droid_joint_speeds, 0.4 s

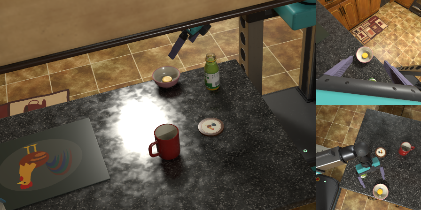R joints 60 103 111 -30 -94 -103, 253 -631 179, -37 -36 -85, -63 78 -5, 121. Torso joints 652. Camera 1823 -1026 1283, -75 13 -65, 26 96 -11

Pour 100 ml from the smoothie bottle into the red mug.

[-0.36, -0.14, -0.106, -0.62, 0.11, 0.19, 0.06, 0.000]
